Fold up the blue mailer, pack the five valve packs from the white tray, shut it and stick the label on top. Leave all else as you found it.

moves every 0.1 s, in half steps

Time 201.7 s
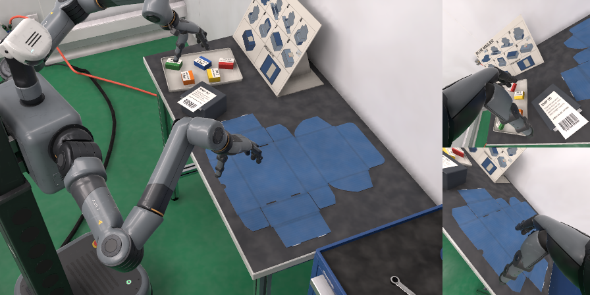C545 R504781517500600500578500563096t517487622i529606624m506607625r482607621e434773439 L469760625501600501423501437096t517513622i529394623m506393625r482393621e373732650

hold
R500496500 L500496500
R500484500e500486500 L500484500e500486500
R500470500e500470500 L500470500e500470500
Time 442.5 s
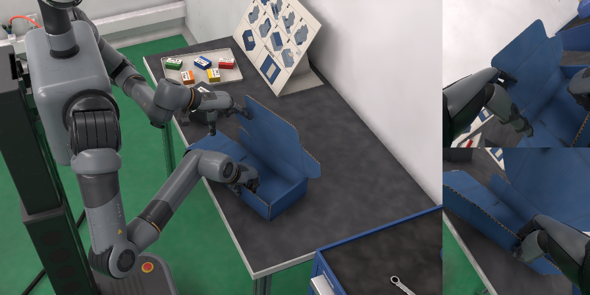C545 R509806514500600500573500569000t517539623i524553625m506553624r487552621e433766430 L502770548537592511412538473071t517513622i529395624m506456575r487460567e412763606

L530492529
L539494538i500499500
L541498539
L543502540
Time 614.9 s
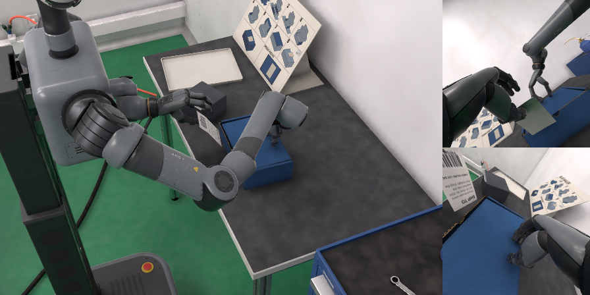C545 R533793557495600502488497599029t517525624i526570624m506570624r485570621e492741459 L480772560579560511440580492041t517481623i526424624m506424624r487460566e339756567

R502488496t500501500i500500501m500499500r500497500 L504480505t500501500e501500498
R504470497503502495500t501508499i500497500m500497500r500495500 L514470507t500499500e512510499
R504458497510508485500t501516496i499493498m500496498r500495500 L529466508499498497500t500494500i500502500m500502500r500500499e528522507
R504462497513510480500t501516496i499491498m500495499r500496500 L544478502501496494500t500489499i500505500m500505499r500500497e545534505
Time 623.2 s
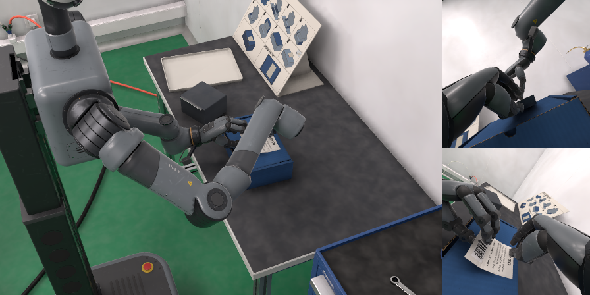C545 R530786556492597524491475596005t517536623i524558625m506557625r486558621e487744449 L513788549588547499454587484016t517469623i525437625m506437625r487459567e376773580

R463524493507492517500 L498500499
R471526496504494511500
R483526498502496505500
R496518500501498503500
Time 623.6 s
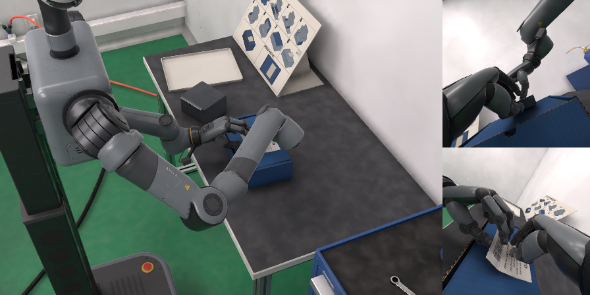C545 R523792555482595527489471595005t517536623i524558625m506557625r486558621e485747449 L513788549588547499454587484016t517469623i525437625m506437625r487459567e376773580

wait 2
Rt499499500
hold
R499504502
R498510504
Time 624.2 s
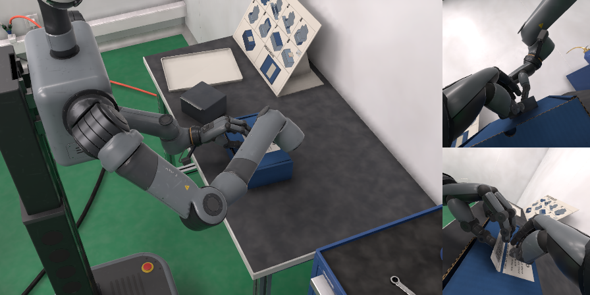C545 R523793555481594527489471595005t517536623i524558625m506557625r486558621e485748449 L513788549588547499454587484016t517469623i525437625m506437625r487459567e376773580

R498514504
R496516503
Rt500497501
hold
Rt500495502
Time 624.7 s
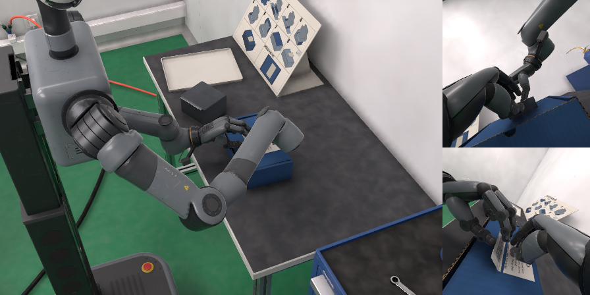C545 R523793555482595527489471595003t517538622i524558625m506557625r486558621e485748450 L512788549588547499454587484016t517469623i525437625m506437625r487459567e376773580

R498516504
Rt499494502
Rt499494502
Rt499493502
hold
Rt499493502
Rt499492502
hold
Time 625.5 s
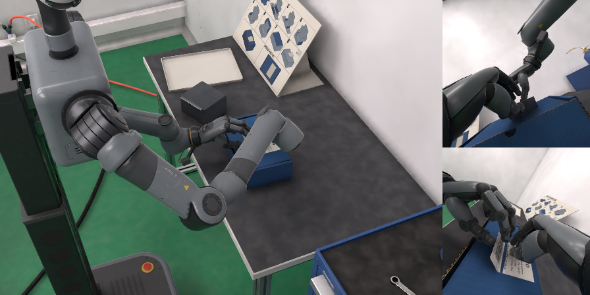C545 R523793555482595527489471595003t517538623i524558625m506557625r486558621e485748450 L512788549589547499454587484016t517469623i525437625m506437625r487459567e376773580

Rt499492502 L499500502
R496516503 L495500502
Rt499491502 L493500501
L493498501
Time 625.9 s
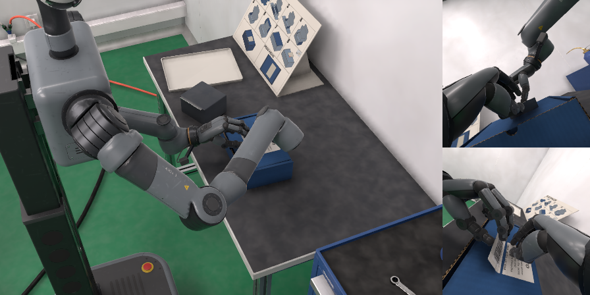C545 R523793556482595527489471595004t517537624i524558625m506557625r486558621e485748450 L511788549588547499454587484016t517469623i525437625m506437625r487459567e375773580

L491498500
L491498500
Rt499491502 L493496501
L493496501
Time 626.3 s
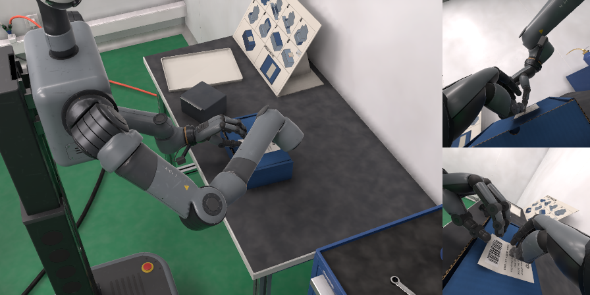C545 R523792556482595527489471595004t517537624i524558625m506557625r486558621e485748450 L508787549588547499454587484016t517469623i525437625m506437625r487459567e372773580

L493496501
L493496501
L493494501
Rt499491501 L493494501
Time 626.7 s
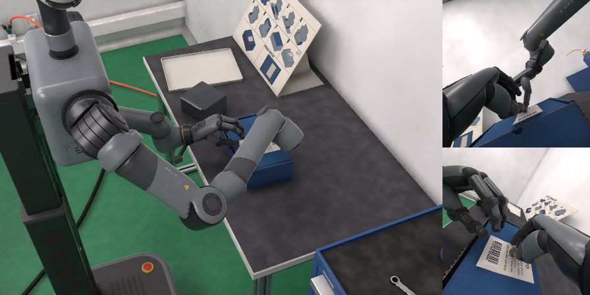C545 R523792556482595527489471595005t517536624i524558625m506557625r486558621e485748450 L506785548588547499454587484016t517469623i525437625m506437625r487459567e370772580

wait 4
Rt499491502
hold
hold
L504502502
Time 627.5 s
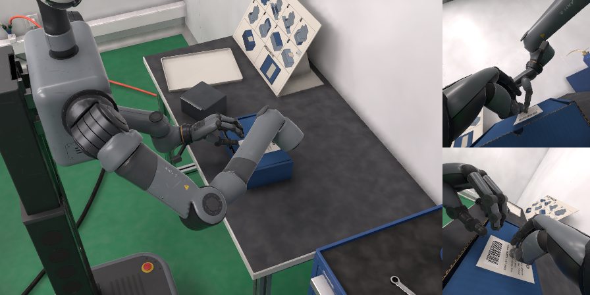C545 R523793556482595527489471595005t517536623i524558625m506557625r486558621e485748450 L506785548588547499454587484016t517469623i525437625m506437625r487459567e369772580

hold
Rt500491503
hold
hold
L503504504502504505500i500501500m500501499
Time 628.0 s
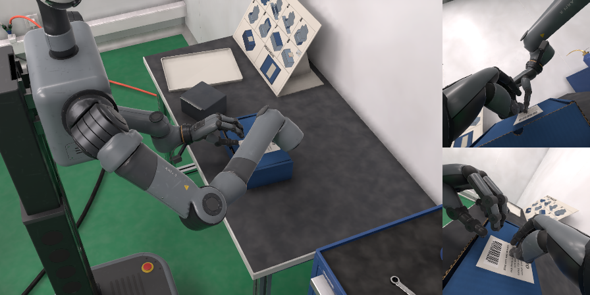C545 R523792556482595527489470595005t517536624i524558625m506557625r486558621e485748450 L506785548588547498453587484016t517469623i525437625m506437625r487459567e370772580

L506504505504506511500
L511500505506510514500t500496499i500502499m500503499r500500499
L512498506510512516500t500498500i500502500m500502500r500501500
L514498507511514519500t500497500i500502500m500501500r500500499
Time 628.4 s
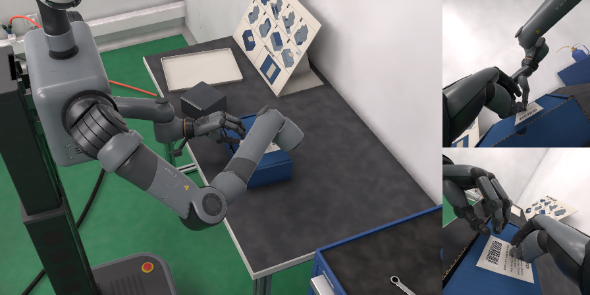C545 R523792556482594527489470595004t517537624i524558625m506557625r486558621e485748450 L508785549583556495444582493011t517467623i525439624m506440624r487460567e370772583

L516504508510514521500t501493498i500504499m500502499r500500497
L515506510510514521500t500501500i500501500m500500501r500500499
Rt499490501 L515508510510514521500t500497499i500502499m500502499
L518512509508514520500t499503502i500500501m500500501r500500502
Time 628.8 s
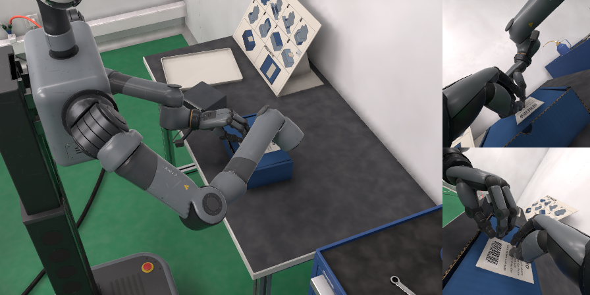C545 R523792556482595527489471595005t517536624i524558625m506557625r486558621e485748450 L510787551573568492432573505007t517464623i525441624m506441624r487460566e384766606

R498518499 L519516512507512517500t500499500i500501500m500501500r500500501
L514518512505508512500t501492498i500503499m500504499r500500498
L510518512t500498500i500501500m500501500r500500501
Lt500495499i500502500m500502499r500500499
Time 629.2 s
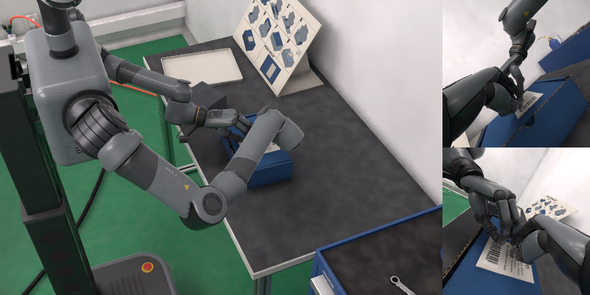C545 R523793556482595527489471595005t517536623i524558625m506557625r486558621e485748450 L513791553567573491427568510002t517461622i524443624m506443624r487460566e392760615

L502504501t499503501i500498501m500499501r500500501
Lt500504501r500500501
Lm500499501
R498518499
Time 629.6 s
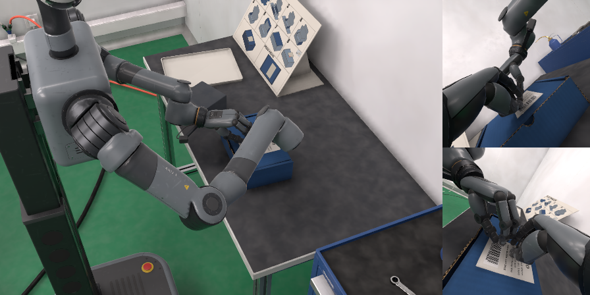C545 R523793556482594527489470595005t517536623i524558625m506557625r486558621e485748450 L513791553568573491428568510006t517464623i525442625m506442625r487460567e392760615

L502506501
L504510502
L504510502
L502510501
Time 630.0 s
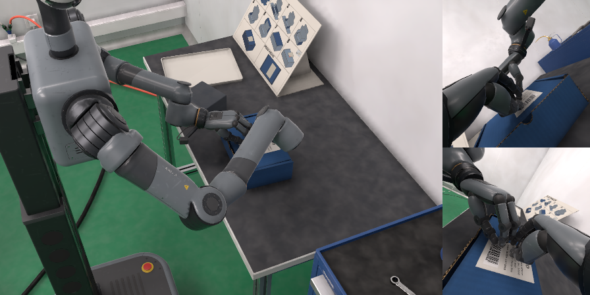C545 R523793556482595527489470595005t517536623i524558625m506557625r486558621e485748450 L513792553568573491428568510006t517464623i525441625m506442625r487460567e392761614

L502512501
L502514501
Lt499503501
Lt499505502
Lt499507502
Rt500491503 Lt499508502
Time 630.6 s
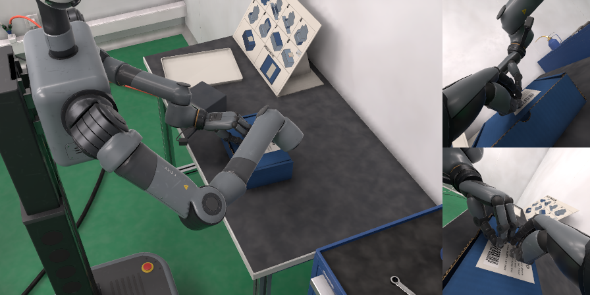C545 R523793556482595527489470595005t517536623i524558625m506557625r486558621e485748450 L512793553568573491428568510002t517460622i525441625m506442625r487460567e391761614

Lt499509502
R500516504 L505510503t499510502
R502514510 L505512503t499510502
R508514515 Lt500511503
